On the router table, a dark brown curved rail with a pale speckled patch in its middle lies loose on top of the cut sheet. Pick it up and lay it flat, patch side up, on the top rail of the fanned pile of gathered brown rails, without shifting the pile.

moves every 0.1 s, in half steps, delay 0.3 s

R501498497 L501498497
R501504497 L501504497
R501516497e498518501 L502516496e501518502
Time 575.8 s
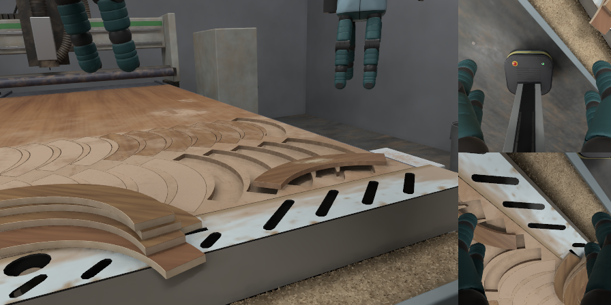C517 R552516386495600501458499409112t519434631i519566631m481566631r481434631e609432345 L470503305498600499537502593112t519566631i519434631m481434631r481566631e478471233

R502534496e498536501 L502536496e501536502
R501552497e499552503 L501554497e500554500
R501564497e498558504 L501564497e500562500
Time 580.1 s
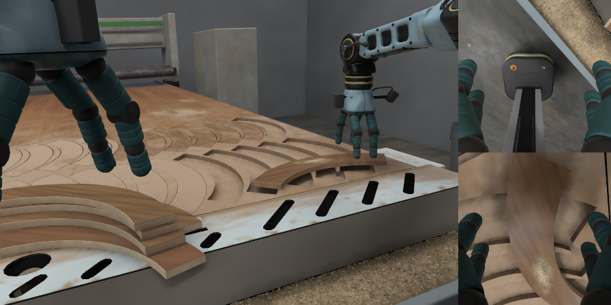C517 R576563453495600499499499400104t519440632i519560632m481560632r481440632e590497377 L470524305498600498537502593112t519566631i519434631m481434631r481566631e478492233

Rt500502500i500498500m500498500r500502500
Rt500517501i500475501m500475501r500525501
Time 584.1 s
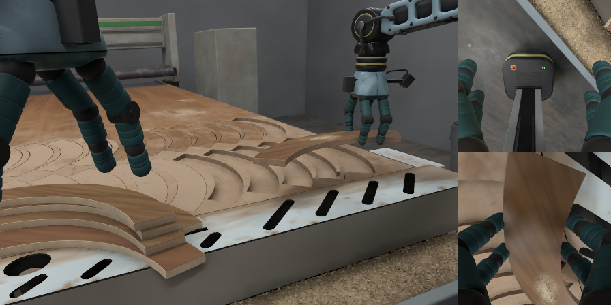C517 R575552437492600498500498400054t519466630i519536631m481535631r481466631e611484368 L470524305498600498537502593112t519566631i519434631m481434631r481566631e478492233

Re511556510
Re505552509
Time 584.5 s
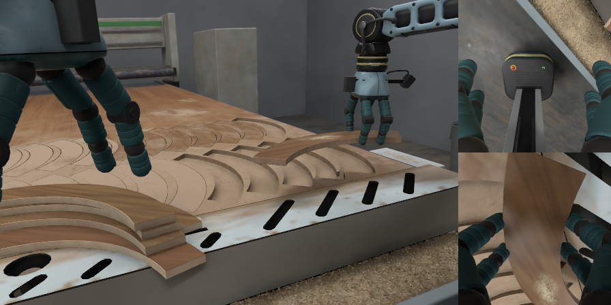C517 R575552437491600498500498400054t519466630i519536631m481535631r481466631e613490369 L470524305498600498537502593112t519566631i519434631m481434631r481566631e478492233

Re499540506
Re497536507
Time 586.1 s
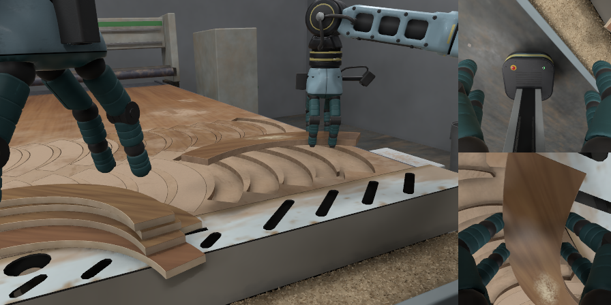C517 R548548423492600500482499402054t519466630i519536631m481535631r481466631e605505375 L470524305498600498537502593112t519566631i519434631m481434631r481566631e478492233

R364494429499534503500
R365494430499534503500
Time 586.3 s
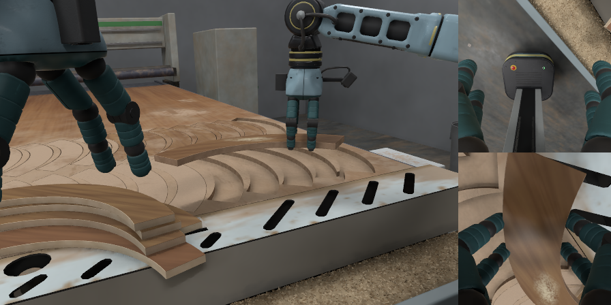C517 R535547416492600501471499404054t519466630i519536631m481535631r481466631e599505376 L470524305498600498537502593112t519566631i519434631m481434631r481566631e478492233

R365498430499532503500
R368500431499532503500
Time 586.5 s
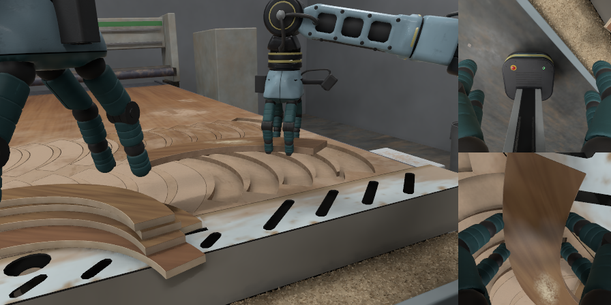C517 R525547410492600502462499407054t519466630i519536631m481535631r481466631e592505378 L470524305498600498537502593112t519566631i519434631m481434631r481566631e478492233

R369502428499530503500
R369504428500530504500
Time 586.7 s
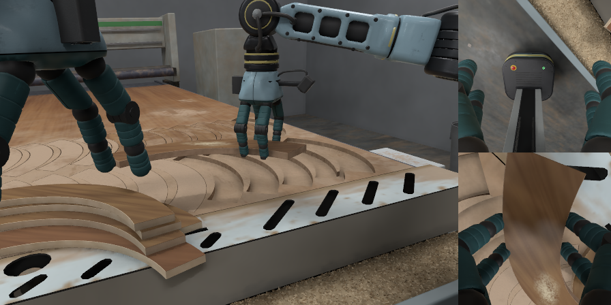C517 R514547405493600502454498411054t518466630i519536631m481535631r481466631e584505378 L470524305498600498537502593112t519566631i519434631m481434631r481566631e478492233

R366506428502526503500
R366508428502524503500
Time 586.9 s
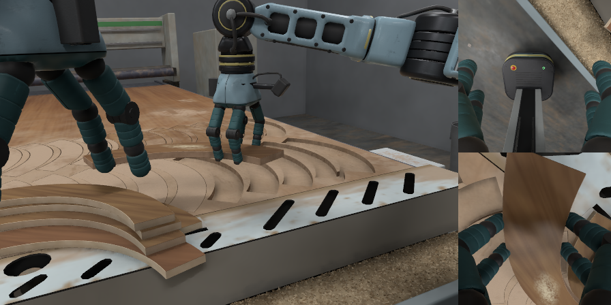C517 R504547399493600502446498416054t518466630i519536631m481535631r481466631e574505378 L470524305498600498537502593112t519566631i519434631m481434631r481566631e478492233

R375510431502518503500
R388510437
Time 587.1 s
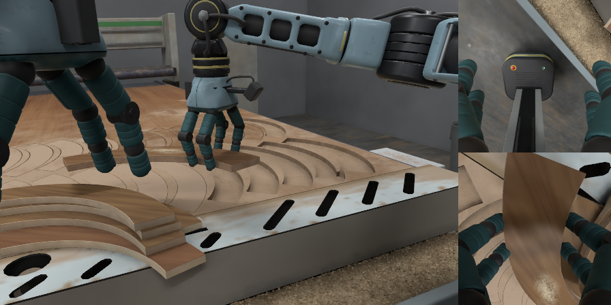C517 R493548394493600503439498421054t518466630i519536631m481535631r481466631e565505376 L470524305498600498537502593112t519566631i519434631m481434631r481566631e478492233

R413510450502506503500
R435510463
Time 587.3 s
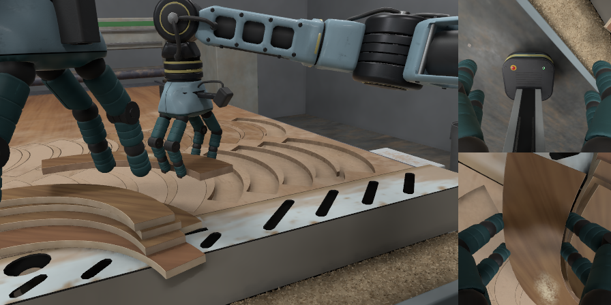C517 R483548388493600503434498425054t518466630i519536631m481535631r481466631e555505372 L470524305498600498537502593112t519566631i519434631m481434631r481566631e478492233

R461508475
R480504487
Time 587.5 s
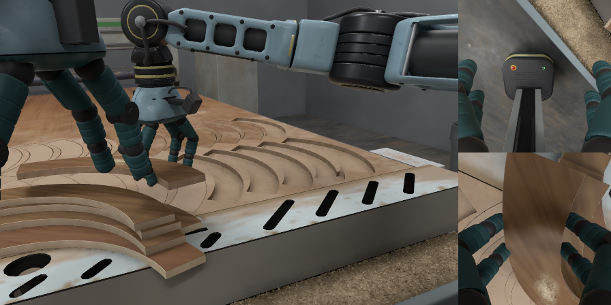C517 R473550383494600504431498428054t518466630i519536631m481535631r481467631e546505368 L469524305498600498537502593112t519566631i519434631m481434631r481566631e478492233

hold
hold
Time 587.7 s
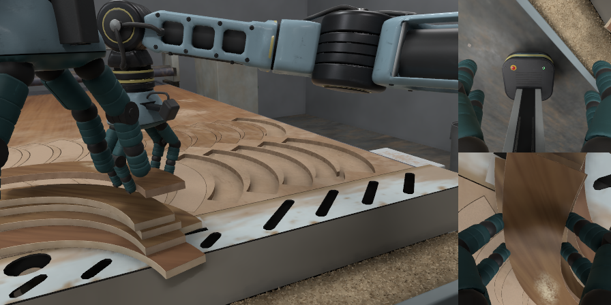C517 R467551380494600504430498429054t518466630i519536631m481535631r481466631e540504363 L470524305498600498537502593112t519566631i519434631m481434631r481566631e478492233

hold
hold
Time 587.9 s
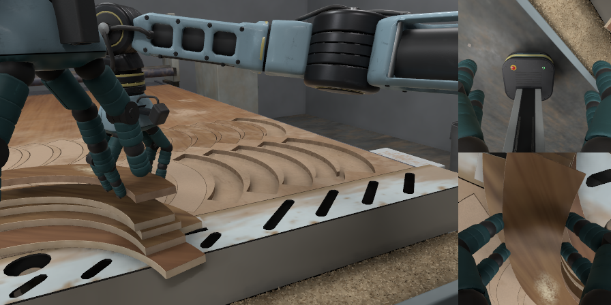C517 R465551379493600504430498429054t518466630i519536631m481535631r481467631e538504361 L470524305498600498537502593112t519566631i519434631m481434631r481566631e478492233

hold
hold
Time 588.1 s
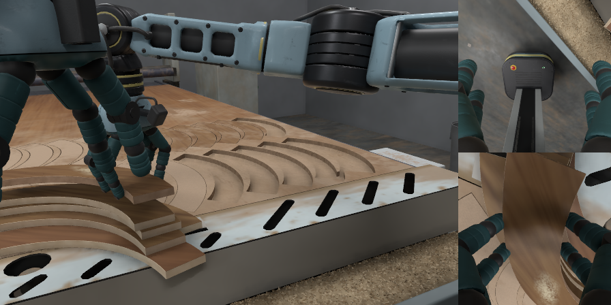C517 R464552378493600504430498429054t518466630i519536631m481535631r481467631e537504361 L470524305498600498537502593112t519566631i519434631m481434631r481566631e478492233

R504494495
hold
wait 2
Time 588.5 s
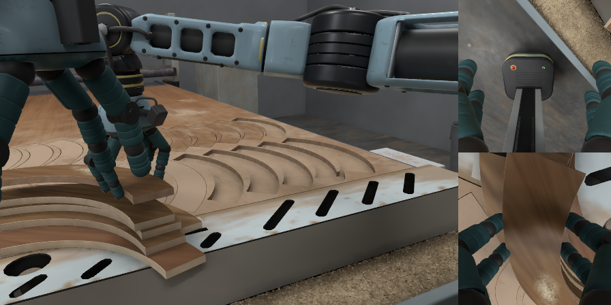C517 R464552379493600504430498429054t518466630i519536631m481535631r481467631e537505361 L470524305498600498537502593112t519566631i519434631m481434631r481566631e478492233

hold
R503508493501502502500
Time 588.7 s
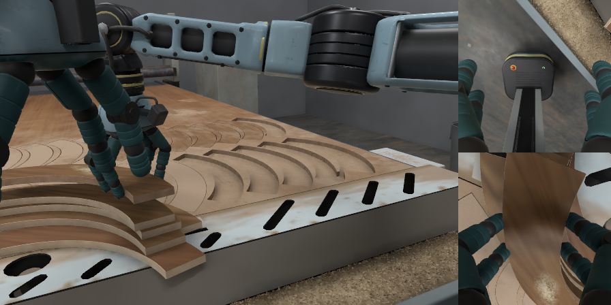C517 R464551378493600504430498429054t518466630i519536631m481535631r481467631e538504361 L470524305498600498537502593112t519566631i519434631m481434631r481566631e478492233

R501520490501504502500
R501528490
R500530493
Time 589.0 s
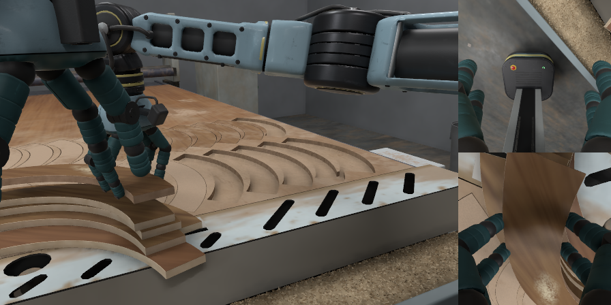C517 R464551378493600504430498429054t518466630i519536631m481535631r481467631e538504362 L470524305498600498537502593112t519566631i519434631m481434631r481566631e478492233

R502524496
R503518498
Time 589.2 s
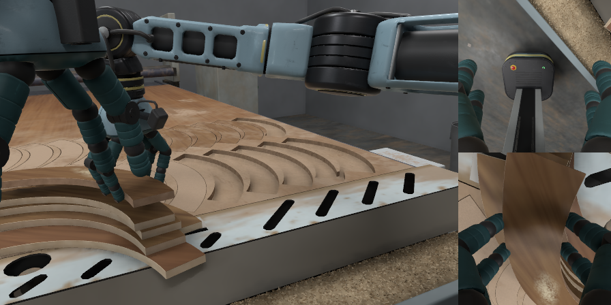C517 R464553378493600505429498430054t518466630i519536631m481535631r481467631e538505362 L470524305498600498537502593112t519566631i519434631m481434631r481566631e478492233

hold
hold
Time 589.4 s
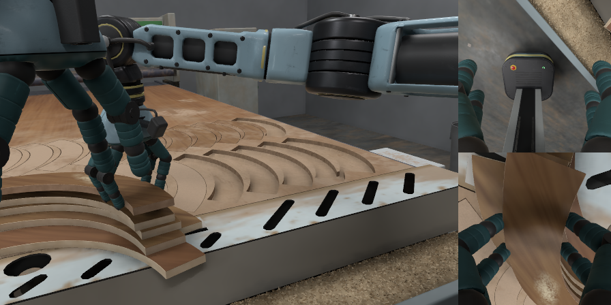C517 R464555377493600505429498430054t518466630i519536631m481535631r481467631e538506362 L470524305498600498537502593112t519566631i519434631m481434631r481566631e478492233

hold
R502498496
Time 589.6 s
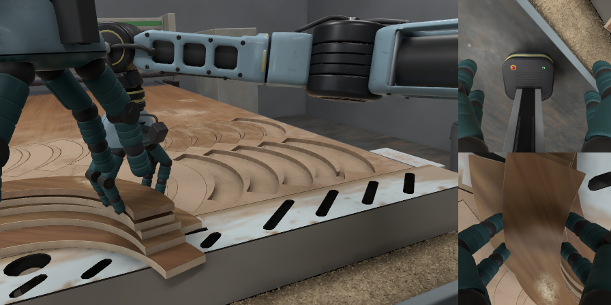C517 R464557377493600505429498430054t518466630i519536631m481535631r481467631e538507362 L470524305498600498537502593112t519566631i519434631m481434631r481566631e478492233

hold
hold
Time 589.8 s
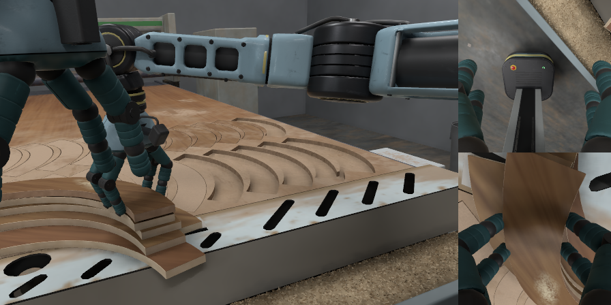C517 R464558377493600505429498430054t518466630i519536631m481535631r481467631e539508362 L470524305498600498537502593112t519566631i519434631m481434631r481566631e478492233

R502496496500500500500t500523495i500462487m500463487r500535488
Rt500508499i500486498m500486498r500513498
R502494496t500499500i500501500m500501500r500499500
Rt500497500i500503500m500503500r500497500
R502494499t500496500i500505500m500505500r500496500
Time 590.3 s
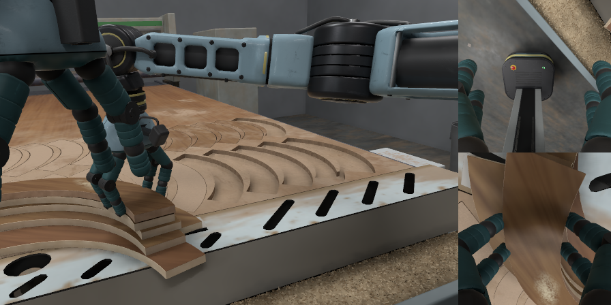C517 R464558377493600504429498430054t518466630i519536631m481535631r481466631e539508362 L470524305498600498537502593112t519566631i519434631m481434631r481566631e478492233

R502492499t500484500i500516500m500516500r500483500
R503482498t500483501i500517500m500516500r500482500
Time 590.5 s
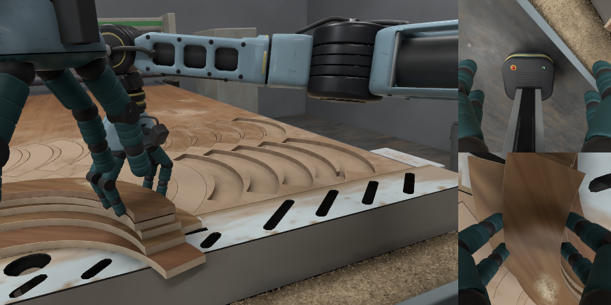C517 R464558377493600504429498430056t519464630i519537631m481536631r481465631e539508362 L470524305498600498537502593112t519566631i519434631m481434631r481566631e478492233

R504466495t500489500i500511499m500511499r500487499
R514442492i500503499r500495499
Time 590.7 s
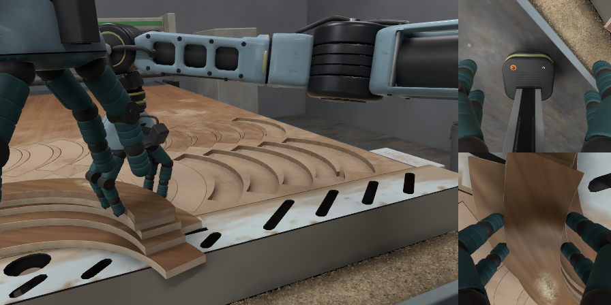C517 R464557377493600504429498430061t519462630i519539631m481539631r481463631e539507362 L470524305498600498537502593112t519566631i519434631m481434631r481566631e478492233

R522422486m500501500r500499500
R542412476e531464523
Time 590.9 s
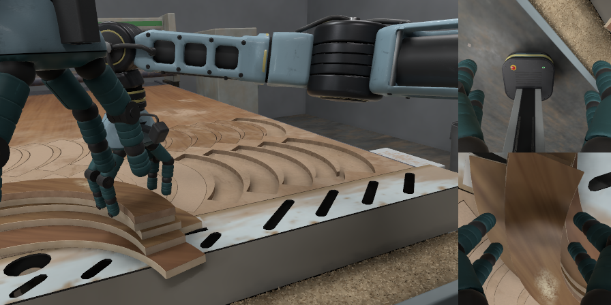C517 R464557377493600504429498430084t519450631i519550632m481549632r481452632e539507362 L470524305498600498537502593112t519566631i519434631m481434631r481566631e478492233

R557412467
R572422458
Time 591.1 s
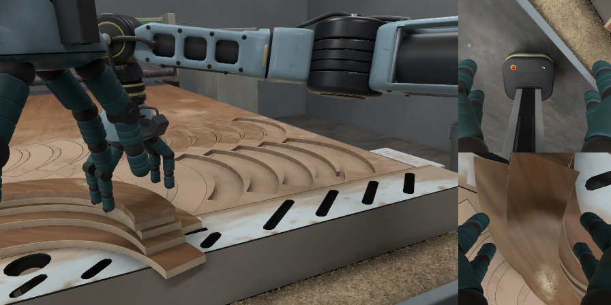C517 R465553377493600504429498430091t519447631i519554631m481553631r481447631e539506363 L470524305498600498537502593112t519566631i519434631m481434631r481566631e478492233

R579436456
R571454459
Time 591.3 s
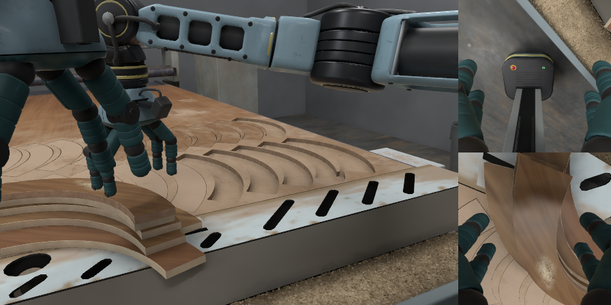C517 R467547376492600505429498430090t519447631i519553631m481553631r481447631e541503364 L470524305498600498537502593112t519566631i519434631m481434631r481566631e478492233

R557470467
R537482477
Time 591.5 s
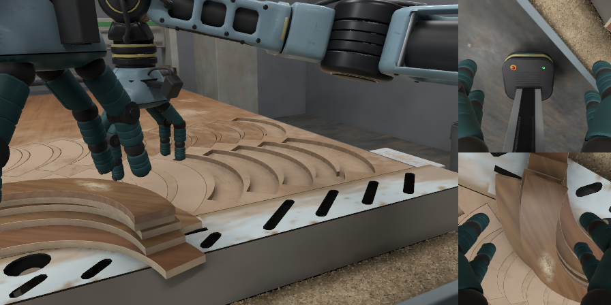C517 R472540373492600505429498430090t519447631i519553631m481553631r481447631e546501367 L470524305499600498537502593112t519566631i519434631m481434631r481566631e478492233

hold
hold
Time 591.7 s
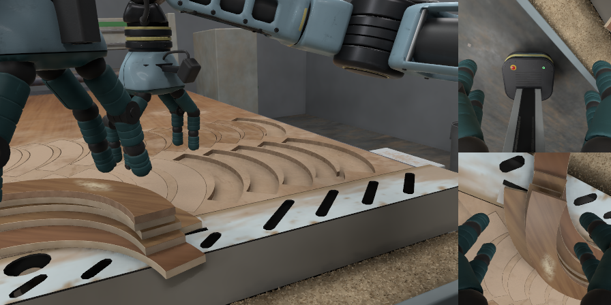C517 R478536370492600505429498430090t519447631i519553631m481553631r481447631e551500370 L470524305498600498537502593112t519566631i519434631m481434631r481566631e478492233

hold
hold
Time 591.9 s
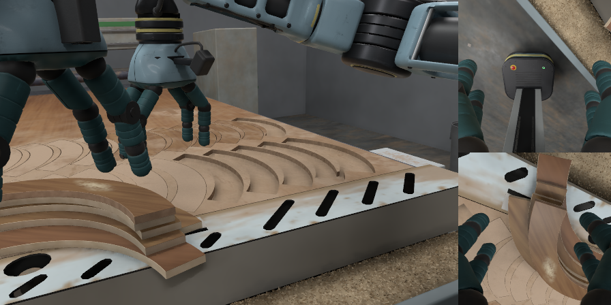C517 R481534368492600505429498430090t519447631i519553631m481553631r481447631e554500372 L470524305498600498537502593112t519566631i519434631m481434631r481566631e478492233

hold
hold
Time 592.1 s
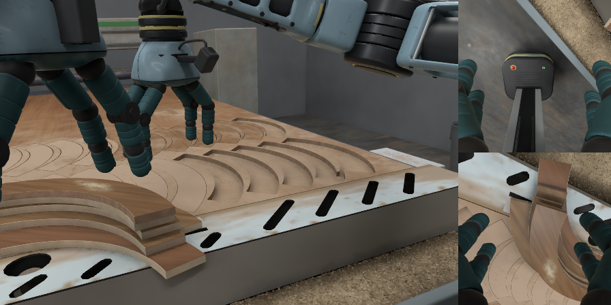C517 R482534368492600505429498430090t519447631i519553631m481553631r481447631e554500372 L470524305498600498537502593112t519566631i519434631m481434631r481566631e478492233

hold
hold
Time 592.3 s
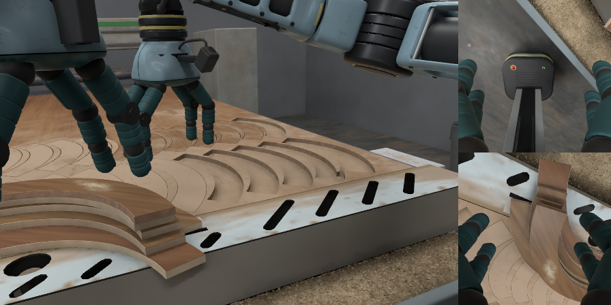C517 R482534367493600505429498430090t519447631i519553631m481553631r481447631e554500372 L470524305498600498537502593112t519566631i519434631m481434631r481566631e478492233

hold
hold
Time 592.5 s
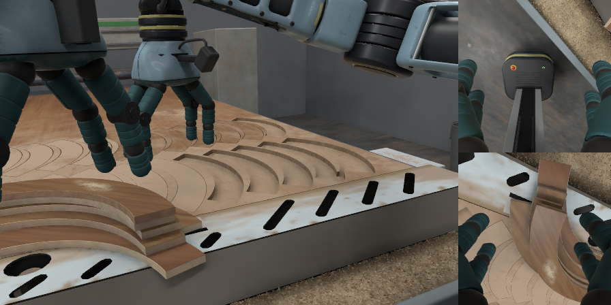C517 R482534367493600504429498430090t519447631i519553631m481553631r481447631e554500372 L470524305498600498537502593112t519566631i519434631m481434631r481566631e478492233

hold
hold
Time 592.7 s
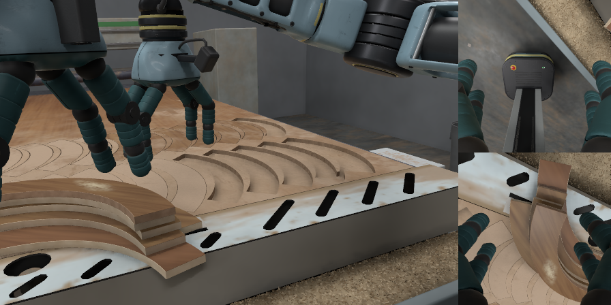C517 R482534367493600504429498430090t519447631i519553631m481553631r481447631e554500372 L470524305498600498537502593112t519566631i519434631m481434631r481566631e478492233

hold
hold
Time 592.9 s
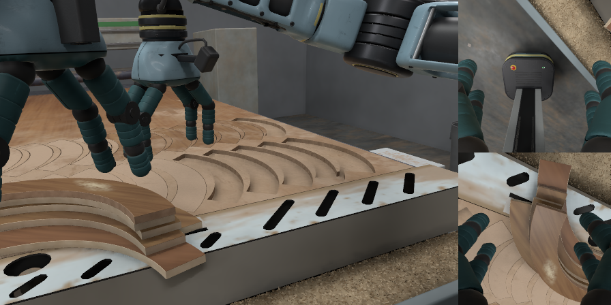C517 R482534367493600504429498430090t519447631i519553631m481553631r481447631e554500372 L470524305498600498537502593112t519566631i519434631m481434631r481566631e478492233

done
